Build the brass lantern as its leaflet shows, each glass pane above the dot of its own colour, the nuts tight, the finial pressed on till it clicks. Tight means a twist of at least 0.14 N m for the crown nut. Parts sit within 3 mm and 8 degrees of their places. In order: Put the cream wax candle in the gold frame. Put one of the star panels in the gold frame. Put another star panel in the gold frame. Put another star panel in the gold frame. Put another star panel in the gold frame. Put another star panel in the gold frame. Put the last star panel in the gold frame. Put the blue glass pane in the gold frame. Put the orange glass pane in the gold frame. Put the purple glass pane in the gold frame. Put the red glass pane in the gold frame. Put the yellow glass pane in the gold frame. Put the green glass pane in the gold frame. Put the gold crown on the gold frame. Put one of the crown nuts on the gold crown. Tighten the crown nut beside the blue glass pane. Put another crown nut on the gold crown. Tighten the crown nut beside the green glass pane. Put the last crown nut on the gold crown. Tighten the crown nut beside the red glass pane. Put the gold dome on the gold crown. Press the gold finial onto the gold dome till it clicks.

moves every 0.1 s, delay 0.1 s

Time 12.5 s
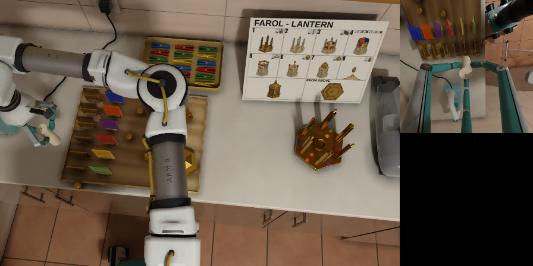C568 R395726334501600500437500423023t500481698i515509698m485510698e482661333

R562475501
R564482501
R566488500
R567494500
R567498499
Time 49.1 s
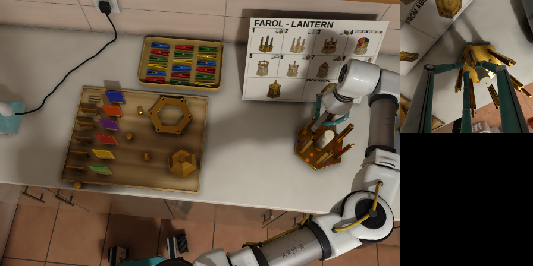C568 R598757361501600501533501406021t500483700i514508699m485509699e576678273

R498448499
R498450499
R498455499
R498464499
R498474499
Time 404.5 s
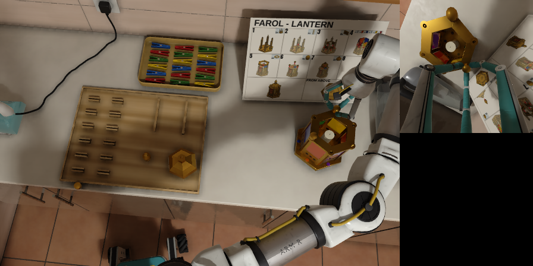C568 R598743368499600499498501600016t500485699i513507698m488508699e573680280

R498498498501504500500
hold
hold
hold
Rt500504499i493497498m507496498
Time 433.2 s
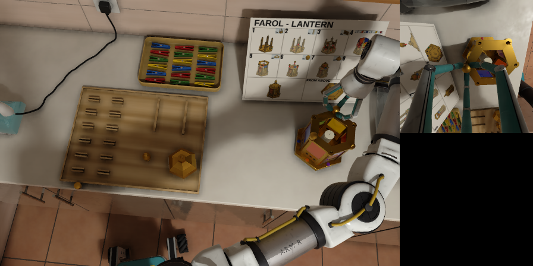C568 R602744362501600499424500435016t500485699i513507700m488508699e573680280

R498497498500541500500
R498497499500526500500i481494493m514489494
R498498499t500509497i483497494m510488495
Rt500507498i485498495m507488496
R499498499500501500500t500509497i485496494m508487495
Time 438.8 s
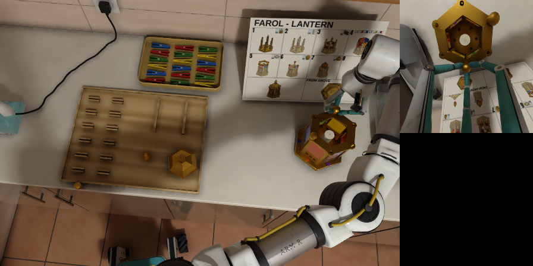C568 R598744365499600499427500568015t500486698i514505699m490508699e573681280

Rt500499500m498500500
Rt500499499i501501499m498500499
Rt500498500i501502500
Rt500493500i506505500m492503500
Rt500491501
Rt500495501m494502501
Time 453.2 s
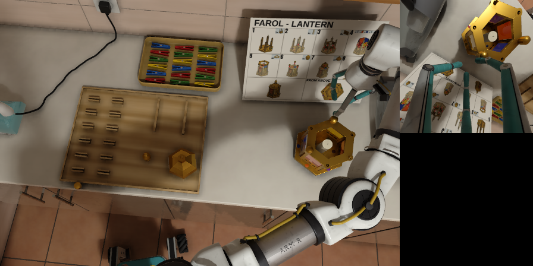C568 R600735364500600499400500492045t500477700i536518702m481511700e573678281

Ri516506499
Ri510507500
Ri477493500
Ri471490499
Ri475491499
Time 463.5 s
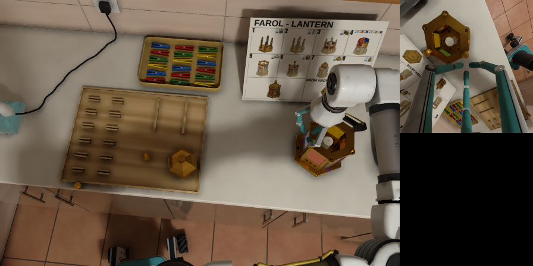C568 R570731336502600499413501450018t500484700i513508699m487508700e582670252

R429501490499476501500t500498500i502501500m498501500
R429505490500477501500
R429505490500477501500t500498500i502501500m498501500
R430505491500477501500
R430505491500476501500t500499500m499501500
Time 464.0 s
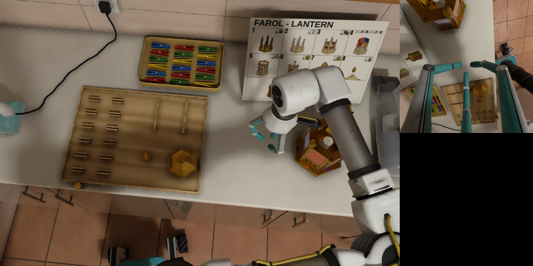C568 R542733332502600499435501424024t500481700i516509699m484509700e581672258

R430505490499476500500t500499500
R430505489499476500500t500499500i501501500m499501500
R429505489500476500500t500499500
R429505490500477501500t500499500i502501500m498501500
R430505490500477501500t500499500e480516546
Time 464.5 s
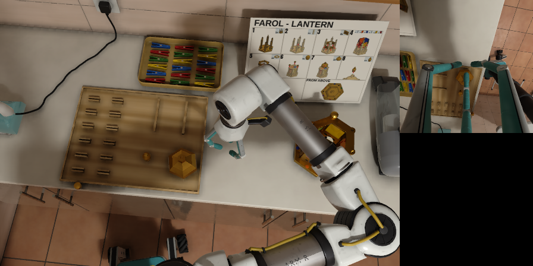C568 R517735328502600499462500407027t500480700i517510699m483510700e577678271

R431505490500477501500t500498500e476515548
R431504490500476500500
R431504489500476500500i501501500m499500500
R431506490500476500500
R432509490499477500500
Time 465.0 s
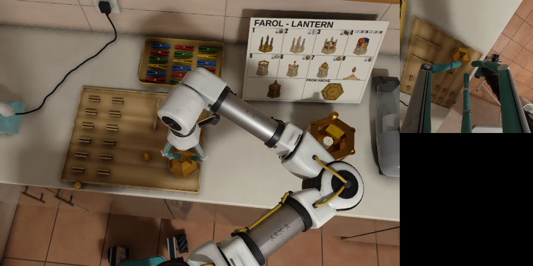C568 R487738324502600500499500400031t500478700i519511699m481511700e561687298

R432513490500477501500
R432516489500477501500e452516542
R433519489500477501500e451507539
R433519489500478500500e448504537
R433520490500478500500e446506534
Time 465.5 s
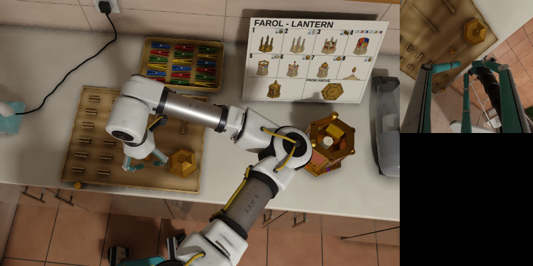C568 R459744321502600500532500405032t500478700i519511699m481511700e538692318

R433520490500478501500
R434520490500477501500
R434520490500477501500
R435522489501478501500
R436525489501478501500
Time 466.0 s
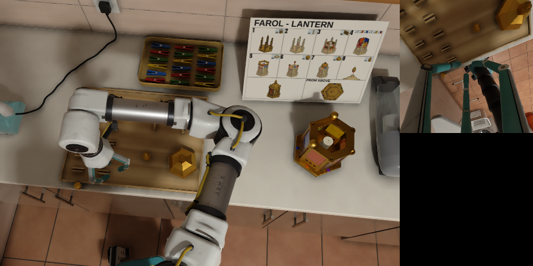C568 R432753318502600500561499421032t500478700i519511699m481511700e511697329

R438528490501479501500
R441530491500480501500
R448530492500483500500
R458527493500486501500
R473523495501491501500
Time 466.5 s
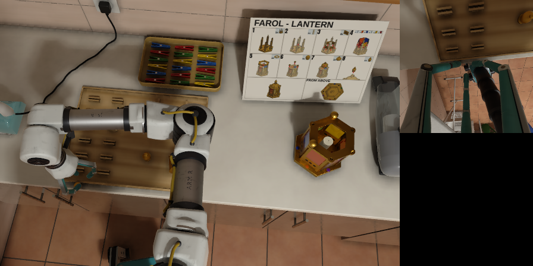C568 R407765316502600500581499441032t500478700i519511699m481511700e488703330

R487519497
R495512498
hold
R499501499
hold
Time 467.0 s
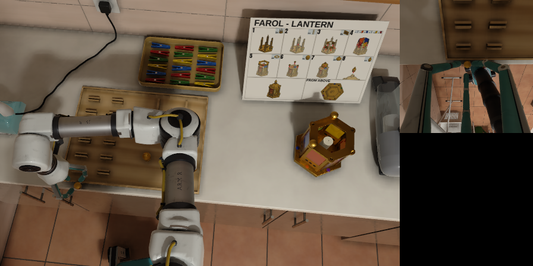C568 R402772315501600501584500446032t500478700i519511699m481511700e486705329

hold
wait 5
R500503498
R501506498
R502510497
R502511498
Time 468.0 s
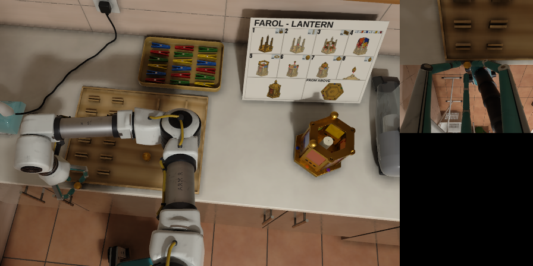C568 R403774315501600501584500446032t500478700i519511699m481511700e486706329

R501511498
R500511498
R499509498
R499508499
hold
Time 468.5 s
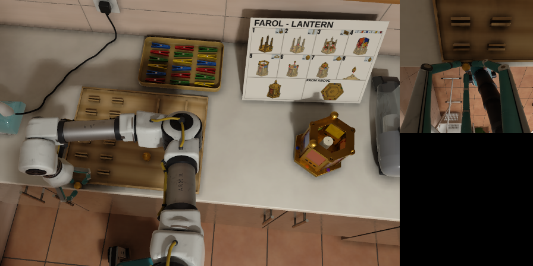C568 R403778314501600501584500446032t500478700i519511699m481511700e487708328

hold
hold
R499501499t500502500i499499500m502499500
Rt500506498i493496498m508496497
R499502499t500509497i489493497m512494496
Rt500508498m510494497
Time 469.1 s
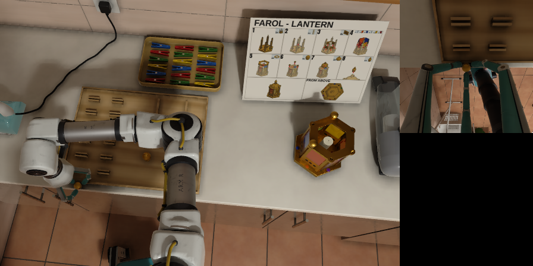C568 R403779315501600501584500446022t500482698i515509698m485508698e487709328

R499501498i493496498
Rt500505499i494496498
R500501498
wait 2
Rt500506499i492496498m507496498
R500500499m508496497
R500499499i492495497
R500498499t500506498
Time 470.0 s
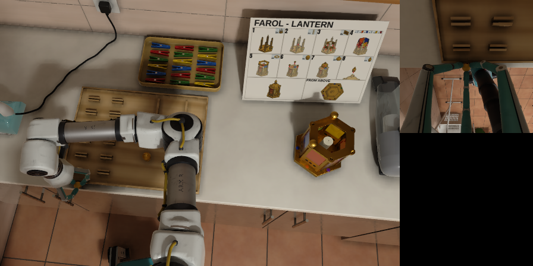C568 R403779314500600501584500446018t500484698i513508698m488507698e487709328

hold
R499497499
hold
hold
hold
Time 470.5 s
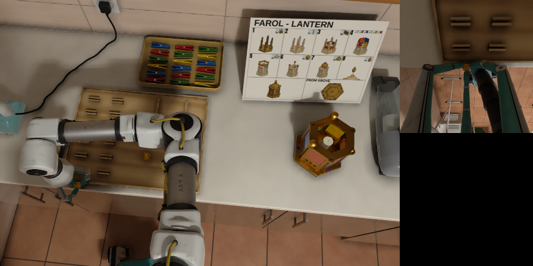C568 R403778314501600501584500446017t500484698i513508698m488507698e487709328

hold
R499494498
R499489498
R499485499
R500483500500499500500
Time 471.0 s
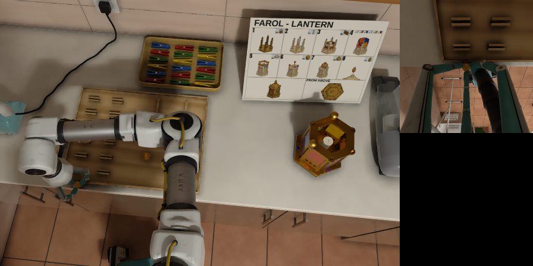C568 R403776314501600501584500446017t500484698i513508698m488507698e487707329

R503482502500498499500m507495497
R507482505500497499500
R512480511500495500500
R517478516500493500500
R522476520500492500500
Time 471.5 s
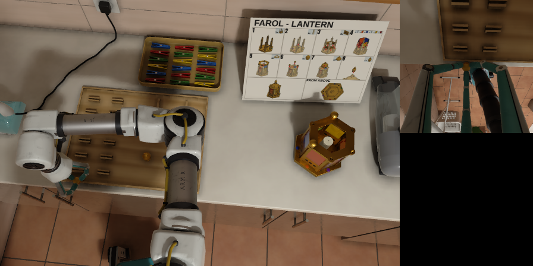C568 R406768318501600501587500450017t500484698i513508698m488507698e490703330

R526476520500491500500
R533477516500491500500
R542479510500490499500
R551481505500490499500
R558481502500490499500
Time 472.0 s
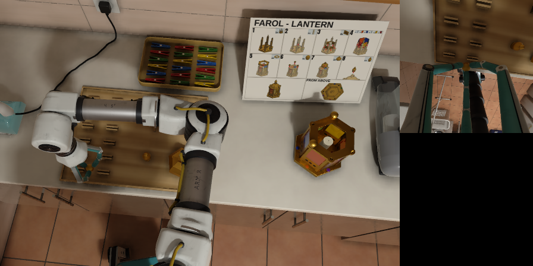C568 R421759326501600501593500463017t500484698i513508698m488507698e506696330

R561481501500490500500
R561480500500489500500
R561480500500489500500
R560481501500489499500
R560481501499489499500
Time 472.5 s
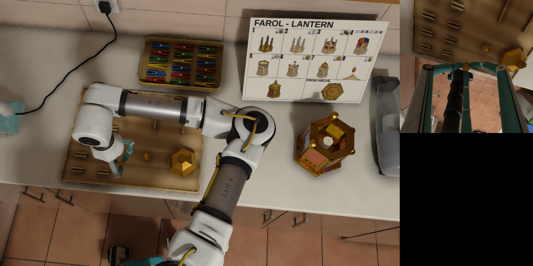C568 R447752328500600502597501477017t500484698i513508698m488507698e532690322

R560481501499489499500
R561480501499489499500
R561480501500489499500
R562480501500489499500
R562480501500489499500
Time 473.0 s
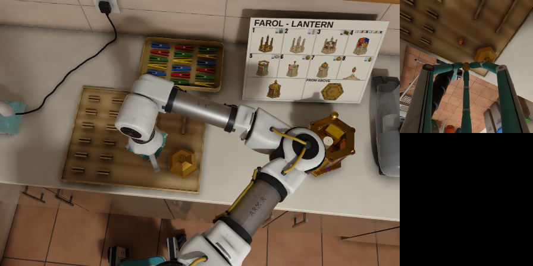C568 R470745330500600501600500492017t500484698i513508698m488507698e551685309

R562481502500490499500
R561482501500489500500
R562484501500489500500t500506499i492495498m508495498
R559487499500489500500t500504500i497498500m504498500
R542491499500492499500t500494503i506504504m494504504
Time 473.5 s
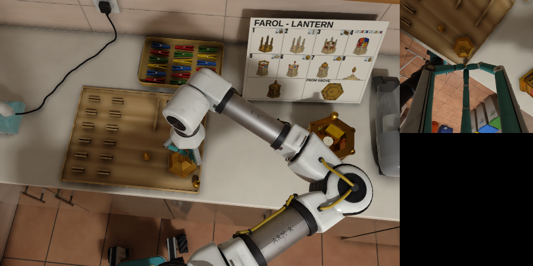C568 R498737332499600502600501509001t500491697i506503696m495502696e572678283

R522495499t500498503i503502504m496503504
R505498499t500497502i502502502m498502502
Rt500506499i493496498m507496498
Rt500501500i499500500m500501500
Rt500504499i496498499m503498499
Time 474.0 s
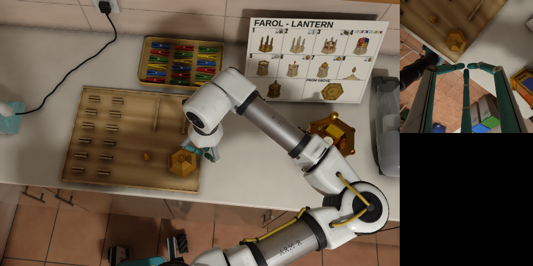C568 R504736332500600501599500513002t500491699i506504698m494503698e574678279

R500499499t500499501i503502502m497502502
R516497499500497500500i502501501m498501501
R537494499500493500500
R555492498500490500500
R563491498500488500500
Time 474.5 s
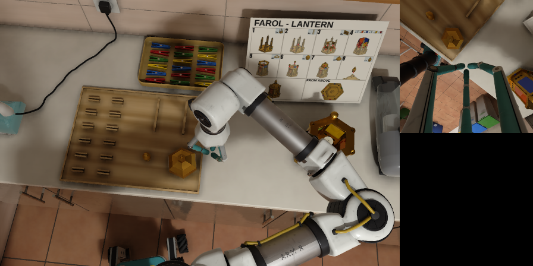C568 R513735332500600501598500519007t500490700i508505700m491505699e577676271

R564491499500488500500
R564492500500488500500
R563492499500488500500e508494458
R562491498500488499500
R562490498501488499500
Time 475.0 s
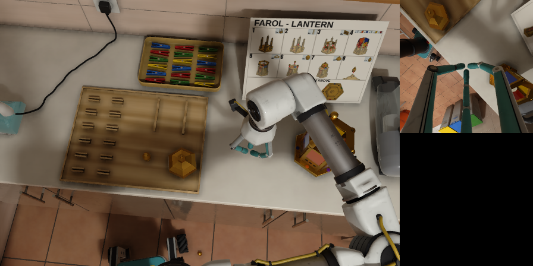C568 R537733333499600501594501534007t500490700i508505700m491505699e582672256

R563490499501488499500
R564490498500488499500
R564491498500488499500e501498481
R564491498500488499500e501500486
R564492499500488500500
